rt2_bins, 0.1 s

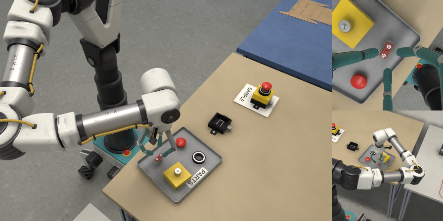R 427 -205 928, 0 0 -100, -100 6 0, 34, tips 0 -24 200, 21 12 200, -20 12 200. Camera 714 -591 1677, -37 55 -75, 82 57 2

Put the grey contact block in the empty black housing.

0 128 128 121 128 128 128 204 128 128 128 128 128 128 128 128 128
